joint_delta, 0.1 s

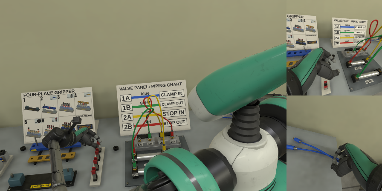R joints 37 84 -56 78 60 -36 67, 475 -626 898, 16 13 -98, 63 -78 0, 0, tips 18 44 107, 19 60 108, 7 44 65, -10 41 57, -21 41 52. L joints 47 46 -27 80 97 -74 2, 546 209 1053, -27 -61 -74, -91 41 0, 14, tips 15 -27 124, 15 -67 126, 7 -44 74, -10 -40 66, -22 -39 59. Torso joints 324. Base. Camera -236 436 1673, 76 -46 -45, -54 -84 -6

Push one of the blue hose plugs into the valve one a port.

R518532521560506447510500t500507495i501492496m500501498r499501499l500501499 L500500500500500500500501t500500500i501500500m500500500r500500500l500500500 B500500500
